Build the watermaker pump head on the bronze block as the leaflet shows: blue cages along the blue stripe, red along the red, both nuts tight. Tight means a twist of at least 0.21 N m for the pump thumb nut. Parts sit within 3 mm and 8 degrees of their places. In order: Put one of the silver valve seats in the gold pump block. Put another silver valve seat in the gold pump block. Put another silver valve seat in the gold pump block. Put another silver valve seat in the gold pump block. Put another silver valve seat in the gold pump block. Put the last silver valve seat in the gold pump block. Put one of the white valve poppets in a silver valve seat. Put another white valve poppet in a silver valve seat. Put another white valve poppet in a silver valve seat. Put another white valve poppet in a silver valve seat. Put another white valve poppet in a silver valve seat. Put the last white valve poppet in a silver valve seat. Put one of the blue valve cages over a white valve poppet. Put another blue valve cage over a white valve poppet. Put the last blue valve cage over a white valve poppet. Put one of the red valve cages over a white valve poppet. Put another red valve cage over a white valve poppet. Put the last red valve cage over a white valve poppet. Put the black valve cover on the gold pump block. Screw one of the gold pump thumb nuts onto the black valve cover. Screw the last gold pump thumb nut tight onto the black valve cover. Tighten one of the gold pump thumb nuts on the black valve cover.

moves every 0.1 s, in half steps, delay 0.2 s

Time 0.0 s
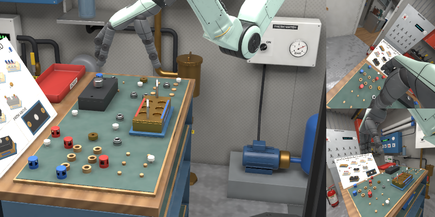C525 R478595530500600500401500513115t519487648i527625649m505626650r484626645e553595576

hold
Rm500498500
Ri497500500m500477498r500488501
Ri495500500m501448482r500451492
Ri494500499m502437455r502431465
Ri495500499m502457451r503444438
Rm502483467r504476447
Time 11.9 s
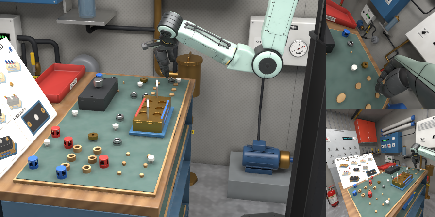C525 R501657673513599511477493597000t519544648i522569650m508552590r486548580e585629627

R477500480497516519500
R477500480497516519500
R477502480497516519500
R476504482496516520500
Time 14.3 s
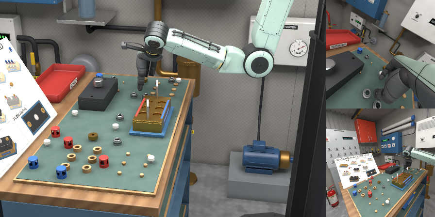C525 R478659651488599503493497600021t519528648i520584650m508552590r486548580e574627625

R483506477499478486500
R489510487499484490500
R494506494500492496500
hold
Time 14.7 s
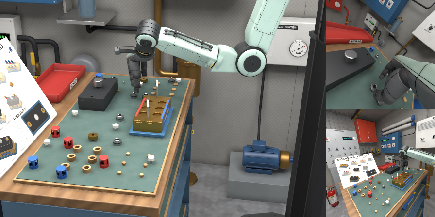C525 R474660646499600502476498597022t519528648i520585650m508552590r486548580e569626624

hold
R502524501t501502500i500498500
R500542500t500505500i500495500
R500532500t500508500i500492500
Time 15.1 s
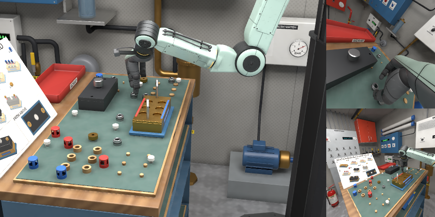C525 R474662646499600502475498597021t519528648i520584650m508552590r486548580e570626624

R500510500t500510500i501493500
Rt500503500i501495500
Rt500499500i500499500
Rt500502499i500495499m500500499r500500499
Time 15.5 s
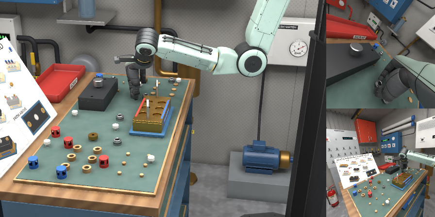C525 R474666646499600502475498597011t519536649i521578650m508552590r486548580e571626624

R498498499t501507498i501491498m500499496r500500496
R497488496498494499500t501509497i501490497
R498474492498488499500t501509498m500500496r500500496
R496468482500478500500t501511498i501491498m500500496r500500497
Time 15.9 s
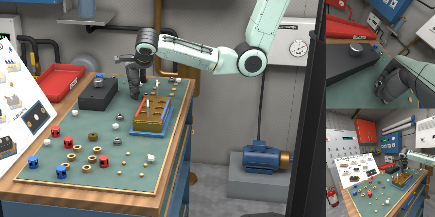C525 R474665646499600501473498596009t519535648i521575650m508552587r486548577e571626624

R493470471502470501500m500500496r500500497
R491474463500466500500m500500496r500501497
R491478458500464500500
R495480459500464500500t501509498i502489497m500500496r500501497
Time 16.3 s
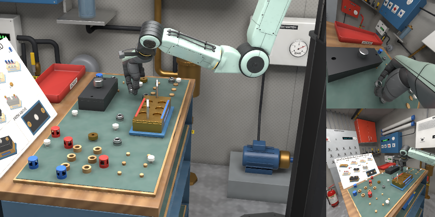C525 R472659640499600501454498589009t519536648i521576650m508552582r486549573e573627623

R499482456500466500500
R504484456500466500500m500501497r500501497
R505486457498464499500
R512488458497464501500
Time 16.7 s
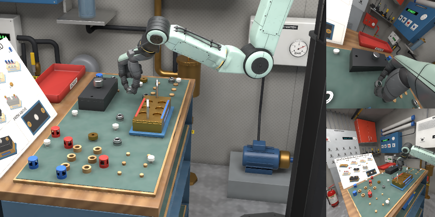C525 R472655630499600502432498573009t519536649i521576650m508552577r486550569e576628623

R515488460499466502500i501490497m500501499r500501499
R520490463500466500500
R522492464498466499500
R527494467498464499500
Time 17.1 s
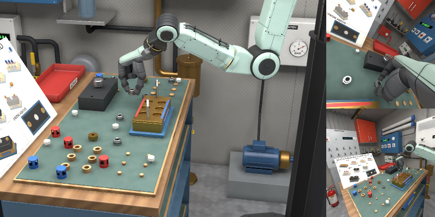C525 R475652621498600502414498552010t519536649i521575650m508554576r486551568e582629623

R531494469499464502500
R534498471498466499500
R535500474498466499500
R532502479498466499500
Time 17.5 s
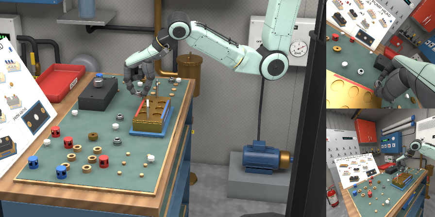C525 R482651614498600501404498527010t519536649i521575650m508554576r486551567e590630624

R529504484498468499500
R519506490500474500500
R510508494500482500500
hold
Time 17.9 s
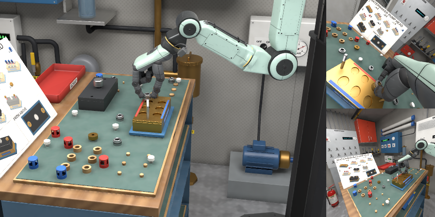C525 R488652610498600501400498503010t519536649i521575650m508554576r486551567e597630626

R502502501
R502500501498500499500
R500500500
Rt502510497
